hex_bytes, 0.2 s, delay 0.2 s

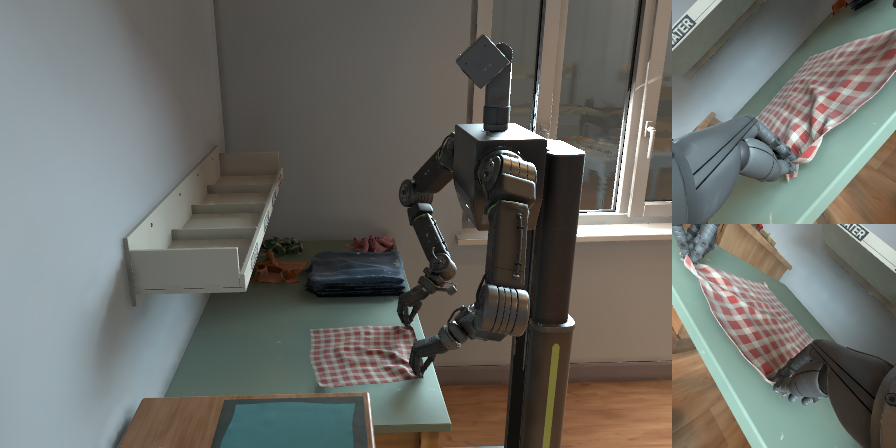R 198 848 1621, -16 99 -7, -91 -17 -37, 0, tips 14 41 104, 19 45 106, 3 40 106, -10 40 103, -23 41 92. L 199 847 1356, -17 98 3, 97 18 -16, 0, tips 12 -34 105, 19 -43 106, 4 -41 106, -10 -39 102, -24 -41 92. Base. Camera 867, -1 31 95, 100 2 0

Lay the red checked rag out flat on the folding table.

8008008008008008008577FF7947EF7EC8467F280482C7FA80A8157F680080080080080080080080080088D80083C7F77EE7CB7F18017DE7FD8087F1804800800800800800800
